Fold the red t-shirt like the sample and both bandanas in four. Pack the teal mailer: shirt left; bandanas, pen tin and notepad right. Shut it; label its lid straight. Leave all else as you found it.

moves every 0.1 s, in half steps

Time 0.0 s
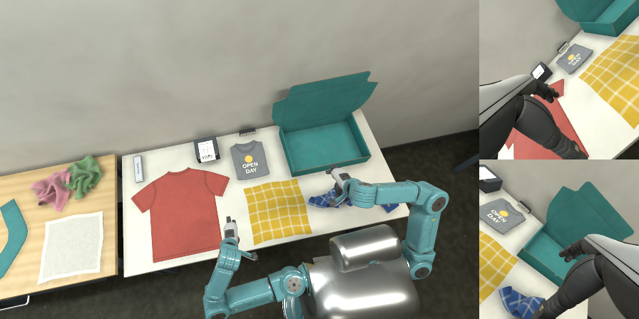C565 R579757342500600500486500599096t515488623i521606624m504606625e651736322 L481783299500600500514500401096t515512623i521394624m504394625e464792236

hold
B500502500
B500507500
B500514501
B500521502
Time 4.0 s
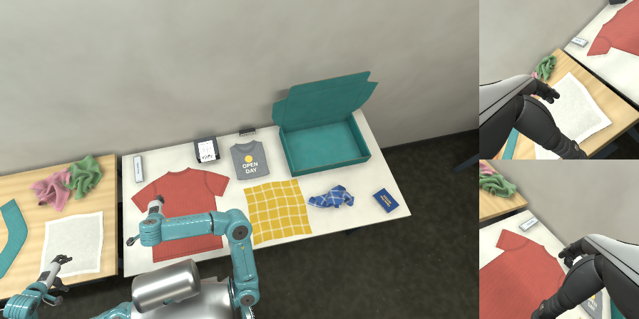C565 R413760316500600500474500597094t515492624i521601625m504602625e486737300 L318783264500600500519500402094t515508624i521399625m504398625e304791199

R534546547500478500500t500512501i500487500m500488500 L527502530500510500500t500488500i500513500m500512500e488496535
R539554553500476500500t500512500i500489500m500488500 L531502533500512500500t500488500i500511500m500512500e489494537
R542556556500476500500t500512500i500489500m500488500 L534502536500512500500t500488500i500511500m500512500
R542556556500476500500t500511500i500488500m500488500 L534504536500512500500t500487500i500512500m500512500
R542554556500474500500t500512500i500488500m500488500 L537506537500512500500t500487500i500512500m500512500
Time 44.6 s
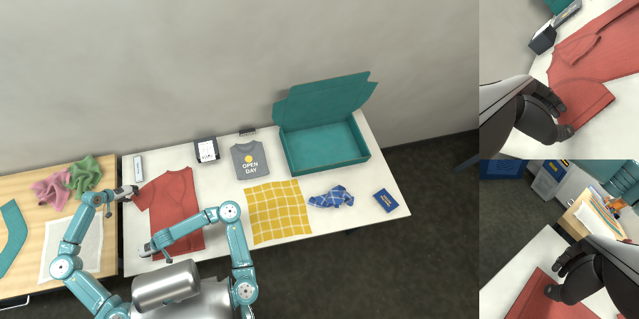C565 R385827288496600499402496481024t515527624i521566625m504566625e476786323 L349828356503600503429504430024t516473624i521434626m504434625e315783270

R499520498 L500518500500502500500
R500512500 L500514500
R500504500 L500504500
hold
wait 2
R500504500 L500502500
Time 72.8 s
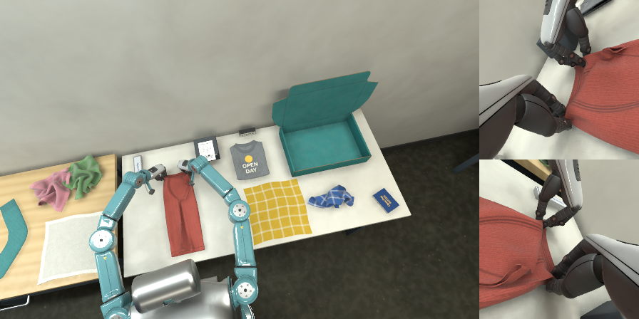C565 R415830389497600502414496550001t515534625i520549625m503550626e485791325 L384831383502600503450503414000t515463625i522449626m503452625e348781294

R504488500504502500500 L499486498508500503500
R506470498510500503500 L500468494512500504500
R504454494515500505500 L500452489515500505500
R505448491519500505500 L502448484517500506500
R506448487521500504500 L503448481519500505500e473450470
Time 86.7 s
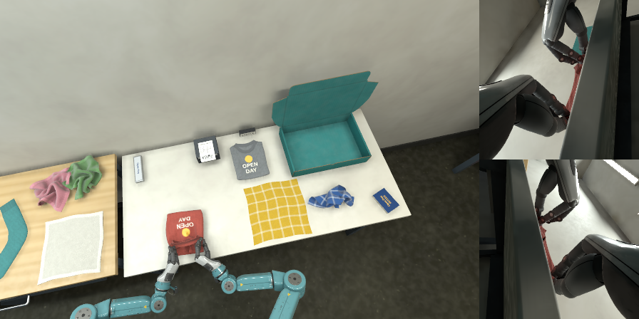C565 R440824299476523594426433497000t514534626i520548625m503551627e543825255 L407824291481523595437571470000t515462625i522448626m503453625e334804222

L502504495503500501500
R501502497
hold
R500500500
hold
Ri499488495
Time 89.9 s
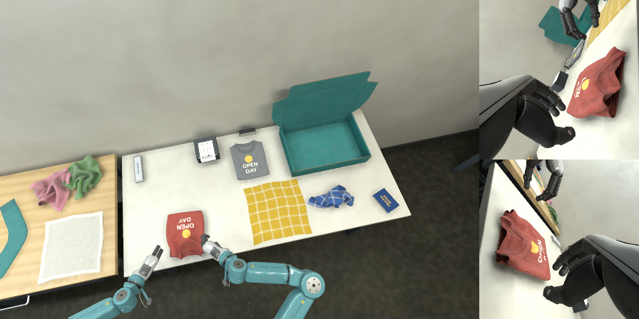C565 R454810298486585551416462539030t515524624i521570625m504569625e553790256 L395810284491585551446539425031t515476624i521430625m504430625e324770203

B501498500
B502492500
B503482499
B503473499
B504464499
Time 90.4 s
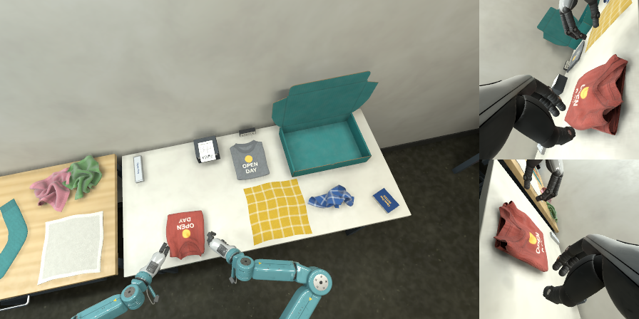C565 R463810301486585551416463539030t515524624i521570625m504569625e560790258 L404810287491585552446540425031t515476624i521430625m504430625e331770205

B506457498
B507450498
B508445498
B508440498
B508437498
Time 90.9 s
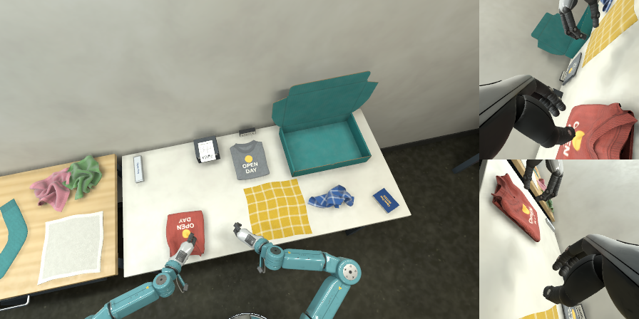C565 R493810311486585551416462540030t515524624i521570625m504569625e588790267 L433810298492585552446540426031t515476624i521430625m504430625e358770216

B509435498
B509434497
B509434497
B508436498
B508439498
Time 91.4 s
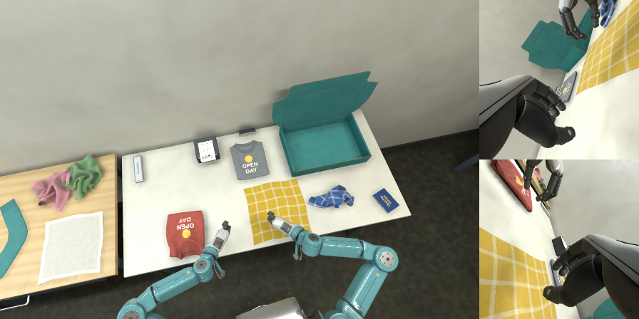C565 R530810323487585551417462541030t515524624i521570625m504569625e624790278 L470810310492585552445539426031t515476624i521430625m504430625e394770229

B508443498
B507448498
B506454498
B505462499
B504470499
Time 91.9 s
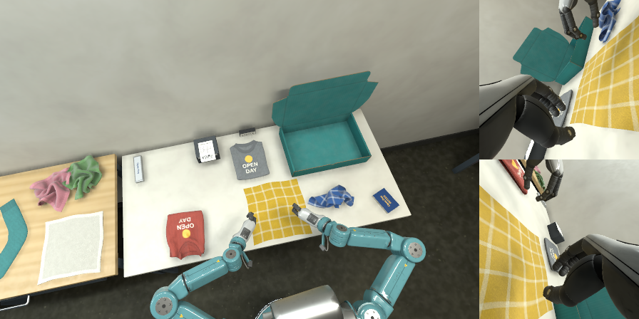C565 R556810331487585551417462541030t515524624i521570625m504569625e652790286 L496810319492585552445539427031t515476624i521430625m504430625e421770239

R497500499 B503479499
B502488500
hold
hold
hold
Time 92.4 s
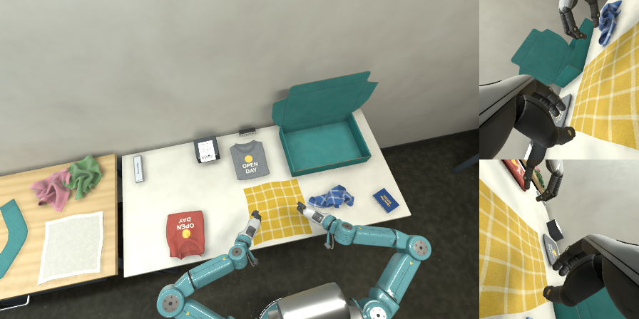C565 R559810333487585551417462541030t515524624i521570625m504569625e657790288 L499810321492585552445540427031t515476624i521430625m504430625e427770241

hold
hold
hold
R499500513495500498500i500501500m500501500 L500500515496500500500
R497500529488502496500t500505499i500498500m500499500 L498500533488502498500t500495500i500503500m500502500
R493502548480502497500t500501500i500499500 L495504552480502497500t500498500i500501500
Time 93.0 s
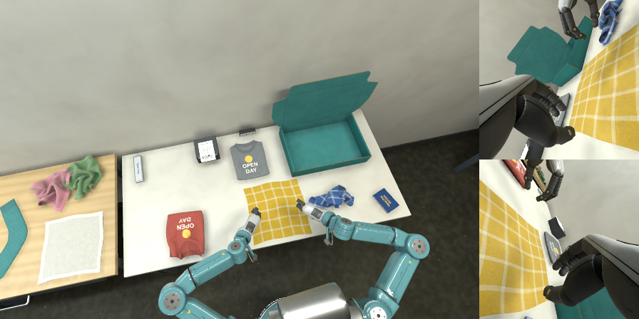C565 R559810337489588546417466544028t515526624i521569625m504569625e656789290 L499811325493588547444535425028t516474624i521432625m504431625e428769243

R492506559474502495500t500503500m500499500 L493504563475502497500t500496500i500502500
R490508567472502494500t501507498i500496499m500498499 L492506572471502497500t500501500i500499500
R489510569472504494500t500499500i500499500m500500501 L491510575471502497500
R491514568472504494500 L493512574472502494500
R491518568474502493500i500502501 L494516571474502495500e547514559
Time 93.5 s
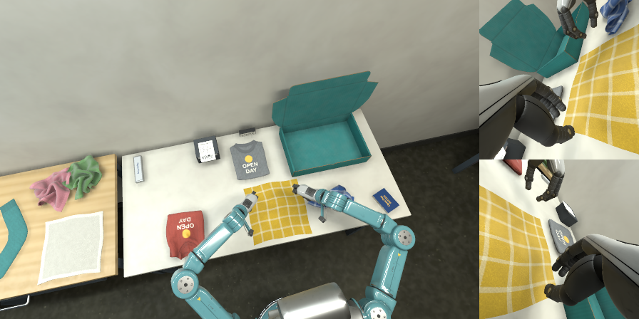C565 R557813354495598521417484553026t515527624i521567625m504569626e643787297 L497813343497598522444516419028t515474624i521431625m504432625e438766256

R490522567477500496500 L495522569479502496500e550522560
R489526565481500497500 L495526567481502497500i500501500
R491532562484500498500 L493532563485500495500
R491538558487500499500 L493538559487500494500
R493532546489500500500 L495532545490500497500
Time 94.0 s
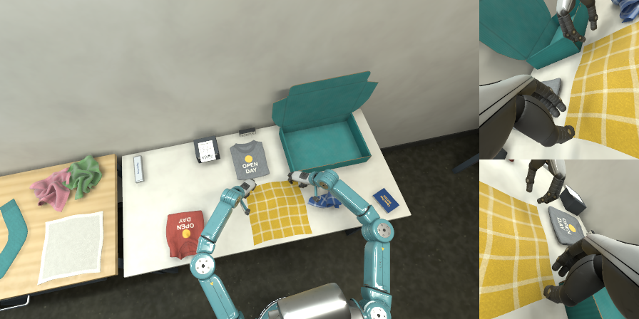C565 R554822369497600504416495554028t515525624i521569625m504569626e626789304 L496822359502600505443505418027t515474624i521432625m504432625e452775271

R495522530493500499500 L496522532493498499500
R498512516497500499500 L499510518
hold
L500500500500500500500
R502498499500500500500
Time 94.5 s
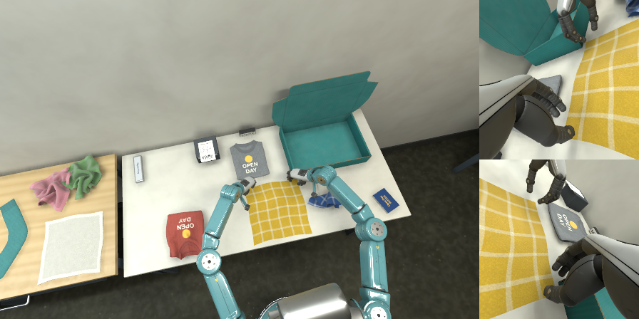C565 R554824372497600502416497554028t515525624i521569625m504569626e620790305 L496824362502600503444503417027t515474624i521432625m504432625e457779274

L498500501
hold
R500502500 L500502500
R500512500 L500512500
R500522500 L500522500
R498528501 L500528500
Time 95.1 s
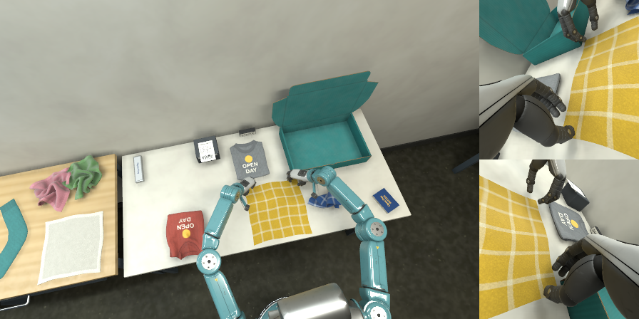C565 R554826372497600502416497553028t515525624i521569625m504569626e620791305 L496826362502600503444504417027t515474624i521432625m504432625e457780274

R498526501 L500526500
R500516500 L500516500
hold
hold
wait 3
R497502499
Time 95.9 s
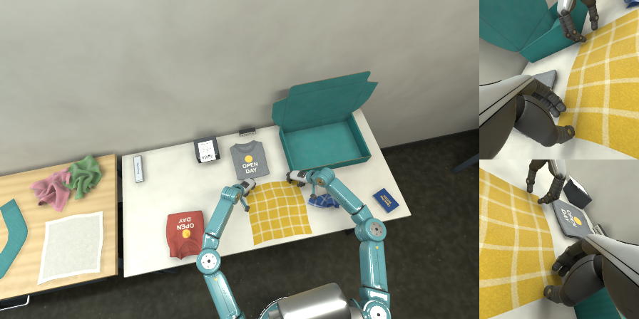C565 R554830372497600502416497554028t515525624i521569625m504569626e621793305 L496830362502600503444503417027t515474624i521432625m504432625e456782275

hold
L500502500
hold
hold
hold
R500502500 L500502500
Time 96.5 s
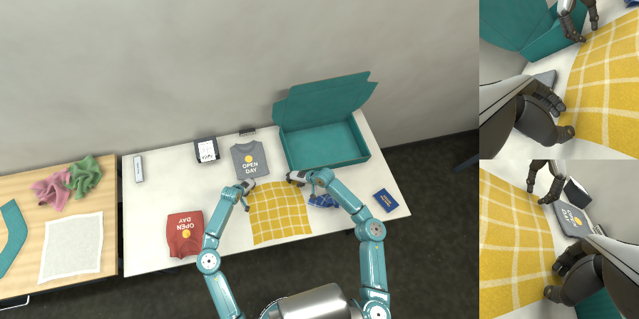C565 R553830372497600502416497553028t515525624i521569625m504569626e620793305 L496830362502600503444504417027t515474624i521432625m504432625e456782275

R500504500 L500504500
R500506500 L500506500
R500506500 L500506500
R500508500 L500506500
Rt500500501 L500508500
Lt500501501
R501510502t501499501
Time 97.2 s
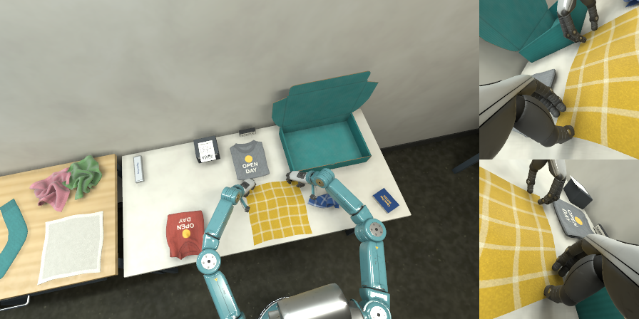C565 R553831372497600502416497554027t515526624i521569625m504569626e620794305 L496831362502600503444504417027t515474624i521432625m504432625e456782275

R501510502 Lt500501501
hold
Lt500502500
hold
Rt500502500i500497500m500496500 Lt500498500i500502500m500503500
Rt500505500i500495500m500494500 L501508502t500496500i500504500m500505500
R499508503i500495500m500494500 L501508504i500504500m500505500
R497508503t500505500i500494500m500494500 Lt500495500i500504500m500505500
R495508504t500505500i500494500m500494500 L503508503t500495500i500504500m500505500
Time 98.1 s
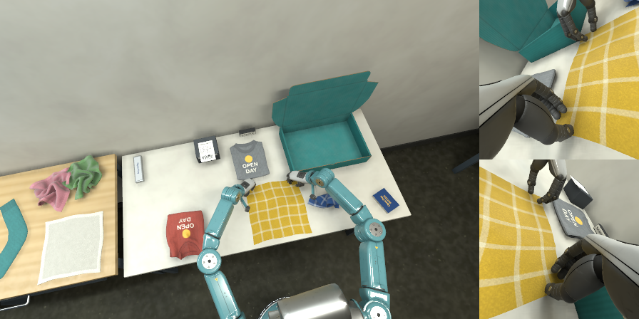C565 R553831372497600502416497553018t515530624i521563626m504562626e620794305 L496831362502600503444503417020t515472624i521436625m504437625e457782275

Rt500505500i500494500m500494500 L502508506i500505500m500505500
R497508503t501505500i500494500m500494499 L502508506t501495500i500505500m500505500
R497508503t501505500i500494500m500494499 L502508506t500495500i500505500m500505500
R497508503t500505500i500494500m500494500 Lt500494500i500505500m500505500
R497508503t500505500i500494500m500495500 L501508504t500494500i500505500m500505500
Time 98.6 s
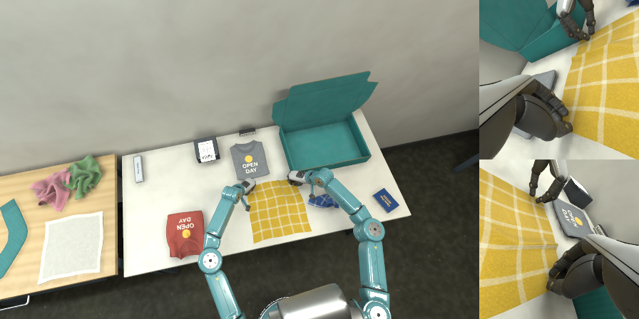C565 R552831372497600502416497553002t515537624i521554626m504553625e619794305 L497831363502600503444503417008t515467625i521443625m504445626e458783275

R497508503t500505500i500493499m500495500 L502508506t500494500i500505500m500506500
R497508503t500505500m500495500 Lt500493500i500505500m500506500
Rt500506500i500495499 Lt500493499i500505499m500506499
R499510503t500507500 L501508502t500492499i500506499
Lt500492499
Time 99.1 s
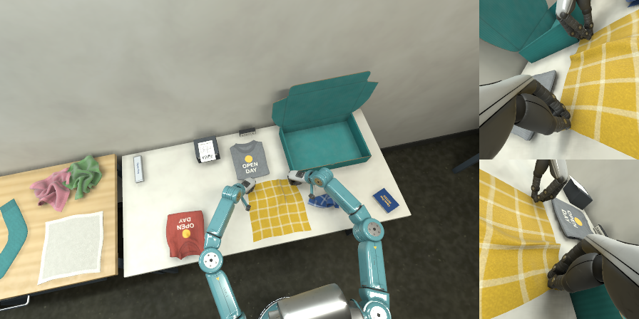C565 R552831372497600502416496554000t515541626i522550626m504548626e618793305 L497831363502600503444503417000t514461625i521450625m504452625e458783276

Rt501508497i499495498m500497498 Lm500501500
Rt502515495i498489496m500495497 Lt501494498i499502499m500502499
Rt502520492i497486494m501494496 Lt502488495i499507497m500504498
Rm501494497 Lt502482493i498510496m500506497
Lt502481493i498512496m501507497
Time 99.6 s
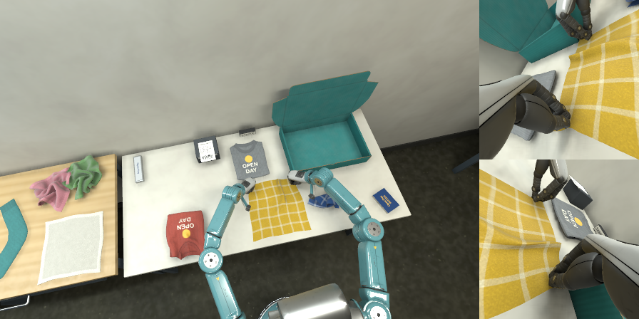C565 R552831372497600502416496553000t514543625i517551626m505547625e618794305 L497831363502600503444503417000t514458625i521450625m504453625e458783276

Ri502485494 Lm501506497
hold
R501502502 L499498503
R501494502499500498500 L499492503499500503500
R496492506499500498500 L503490503t503482493
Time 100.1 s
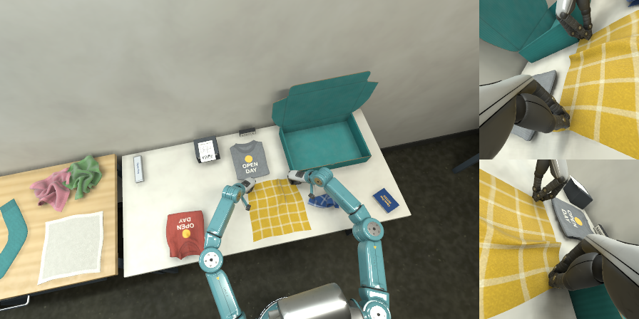C565 R552830373498600501416497554000t514543625i520550626m504547626e618793305 L497830364502600502444503417000t514458625i519451625m505454625e459782276

R492494507499500498500 L507492501499500503500
hold
R497500503 L501502502
Rt501500499i501500500m500504500 Lt501498499i502499500m500496500
hold
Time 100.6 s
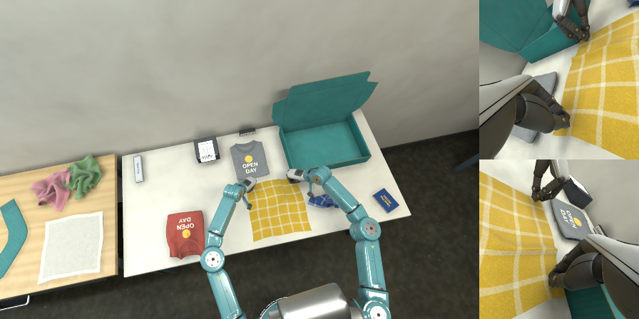C565 R551829374498600501416498553000t514543625i520551626m504547626e615792306 L498829364500600502444502417000t514459625i520451625m505453625e460782276

R500502500
Rt501504499i500497499m500501500 Lt501495498
Rt501500500i500501500m500504500 Lt501499499i500495501m499496500
Rt501489500i500512501m499515502 Lt501511500i501486502m499485502
Rt501486500i501519501m500519502 Lt501519501i502478502m500481502
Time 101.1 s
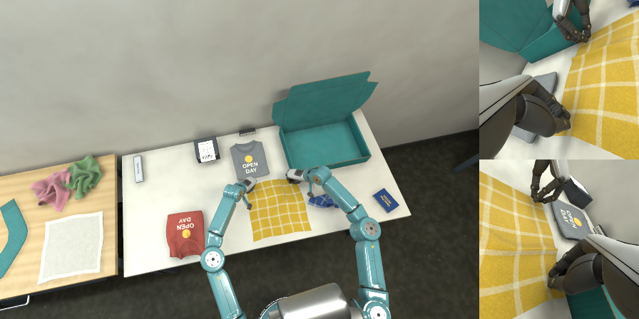C565 R551830374498600501416498553005t515537625i521557626m504558626e615792306 L498829364500600502444502417005t514464625i521447626m504442626e460782276

Rt500479500i500519500m500519500 Lt501520500i501477501m500480500
Ri500514499m500512499 Li499483499
Rm500507498 Lt500506499i499491498
Rm500503499
hold
hold
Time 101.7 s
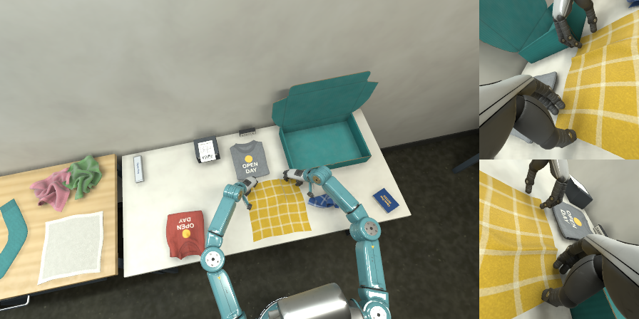C565 R551830374498600501416498554040t515519625i521574626m504574625e615792306 L498829364500600502444502417040t515481624i521425626m504426626e460782276

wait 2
R500502500 L501502502
R501508497499500498500 L505508502497502499500
R501512497 L507514501
R502512499 L504512500
R502510499 L500508500
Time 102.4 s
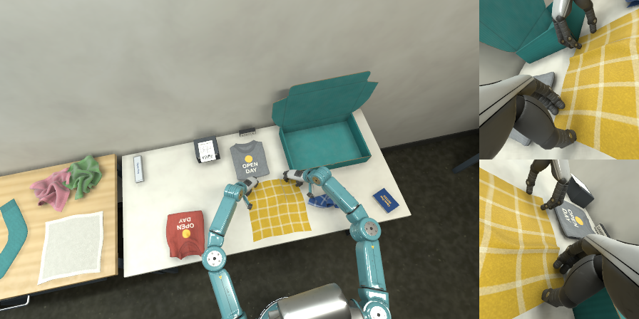C565 R551831373499600501416499554040t515520625i521574626m504574625e615793306 L499831364501600501443501418040t515481624i521425626m504426625e462783277

hold
Lt501500500
hold
Rt501499499 Lm500499500
hold
Lm501499500
Li499500500
Rt502499501
Lt502500501
hold
Ri500500499
Lt502500500m499500500
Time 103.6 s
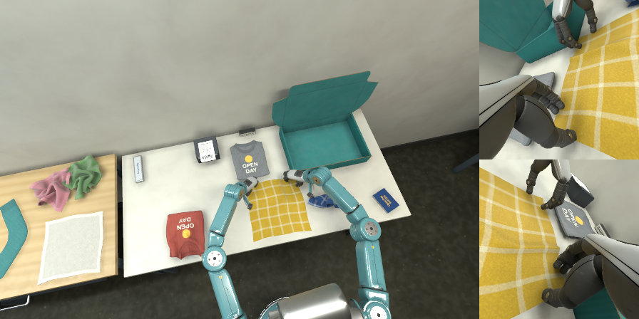C565 R551831373499600501416499554039t515520624i521574625m504574625e615793306 L499831364501600501443501418040t515481625i520425626m505425625e462783277

R498510501497500499500 L500510500498500501500i501500500
R498510501496500495500 L501510502493498505500
R498508501495500493500t502498501i500500501 L501508502491498506500
R498508501496500495500
Rt500499500 Lt499500500
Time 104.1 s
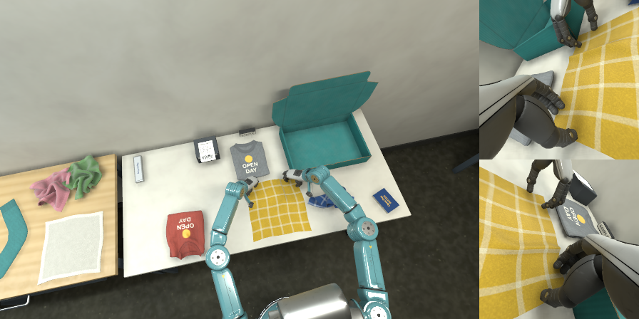C565 R551831373502600498416503554041t517518625i521573625m504574625e612792306 L499831364499600497444497417040t516481625i521426625m504426625e465783278

Rt499501500m500501501
Ri500501500
hold
Ri500502500
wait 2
Rt499506499i500496500m500496500 Lt500495500i500505500m500504500
R503510501499500498500m500495500 L497510499500500500500m500505500
Ri500496500 L497510499502500499500t500495500i500505500
Rt500504500i500496500m500496500 Lt500499500i500501500m501500500
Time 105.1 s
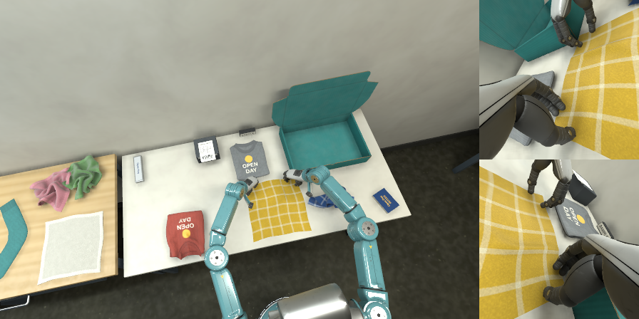C565 R551831373502600499416502554031t515524624i521571625m504570625e612792306 L499831364499600499444499417032t516476625i521430625m504430625e463783278

R502510499i500498500m500501500 Lt500495499i500503500m500501500
Rt501506499i500496499m500499500 L500510500t500491498i500506499m500502499
Rt501508498i500495499m500498499 Lt500491498m500503499
Ri500494499 L498512501t500493499i500506499m500503500
R503512501m500498500 Lt500496499m500502500
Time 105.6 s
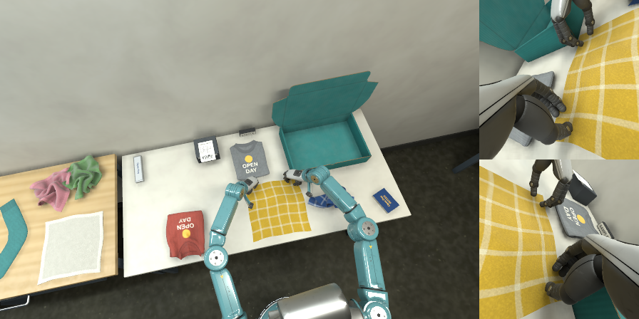C565 R551831373502600499416502554020t516532623i521567624m504567624e613792306 L499831364500600499444499417020t516467623i521433625m504432624e463783278

R503512501t500502500m500498500 Lt499506502i500499501m500500501
R500502500500500500500 L501502502500500500500
Rt500502500i500496500m500498500
R501502502m500498500 L498502501t500503500
Rt500502500i500497500m500498500 Lt500502500i500498500
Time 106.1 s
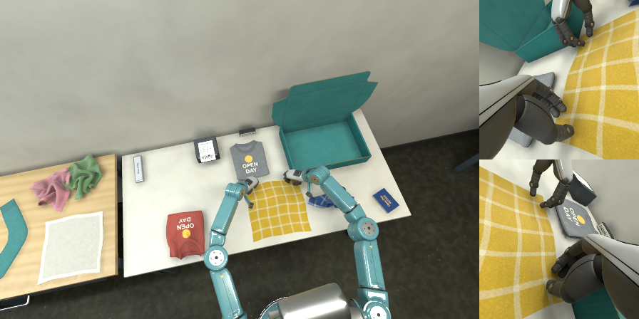C565 R551831373501600499416502554014t516535622i521563625m504565624e613792306 L499831365500600500444500417025t515473625i521433626m504432625e463783278

Rt500502500i500497499m500498500
Rt499491502i500505501m500503501
R500498500t499487502i500510501m500507501 L500500500t500505500i499495500m500496500
R500492500t499483502i500517501m500512501 L500496500t500510500i499489500m500489500
R500488500501500502500t500487500i500518500m500511500 L500494500i499488500m500490500
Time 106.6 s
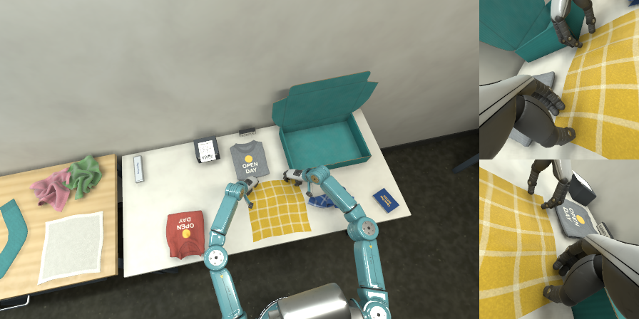C565 R551830373502600499416502554036t515522625i521575626m504572625e613792306 L499830365500600499444499417039t515480625i521425626m504426625e463783278

R502490499t500492500i500508500 L500494500i500494500m500494500
R503494497i500501500 L499496498i501500500
R503498492i500496500 L496498495
R505500491 L493500494
R504502494 L496500495i500501500
